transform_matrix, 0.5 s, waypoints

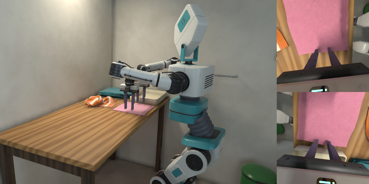R 491 -120 838, 0 0 -100, 98 21 0, 41. L 448 92 837, 0 0 -100, -98 -22 0, 42. Base. Camera -400 1242 1290, 54 -81 -23, -82 -56 4
right matrix: -0.214 0.977 0.004 0.491 0.977 0.214 -0.001 -0.120 -0.001 0.003 -1.000 0.838; gripper: 0.041
left matrix: 0.216 -0.976 -0.002 0.448 -0.976 -0.216 0.001 0.092 -0.002 0.001 -1.000 0.837; gripper: 0.042
base: 0.000 0.000 0.000

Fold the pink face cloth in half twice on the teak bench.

right matrix: -0.220 0.975 -0.002 0.491 0.975 0.220 0.000 -0.121 0.001 -0.002 -1.000 0.817
left matrix: 0.216 -0.976 -0.001 0.448 -0.976 -0.216 0.001 0.093 -0.001 0.001 -1.000 0.817
